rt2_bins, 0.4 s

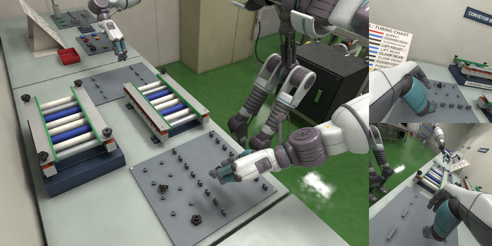R 671 -430 126, 0 0 -100, 0 100 0, 52, tips 21 22 153, 34 94 155, 9 94 154. L 676 409 107, 27 -69 -67, -96 -26 -12, 23, tips 22 -28 153, 22 -88 155, 9 -54 93. Base. Camera 1034 774 723, -40 -64 -66, -85 53 0

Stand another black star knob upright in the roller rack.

0 128 128 128 128 128 128 144 128 128 128 128 128 128 128 128 128 164 139 138 159 109 128 205 128 128 128 128 128 128 128 128 128 128 128 128
